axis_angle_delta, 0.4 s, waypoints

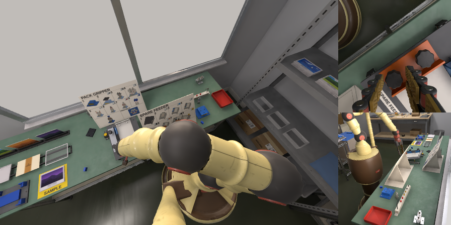R 243 399 94, 19 6 -98, 28 95 11, 38. Base. Camera 37 187 952, 47 -7 -88, -13 -99 0

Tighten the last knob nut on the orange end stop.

position: 0.0 -0.1 0.0; rotation: -0.20 -0.06 0.98 48.5
base: 0.0 0.0 0.0
